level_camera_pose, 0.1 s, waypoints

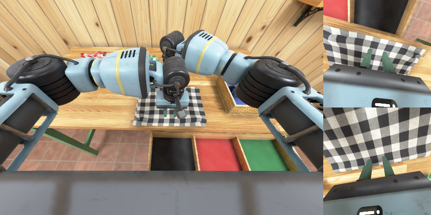R 39 399 420, 0 100 0, -100 0 1, 30. L 37 398 244, 0 100 -1, -100 0 1, 30. Base. Head 0 55. Camera 1246, 0 82 57, 100 0 0
R510600355500600500400500501030 L509599311500600499400500501030 B500500500 E500500

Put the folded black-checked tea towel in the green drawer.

R510606355500600500400500502035 L509605311500600500400500502035 E499500
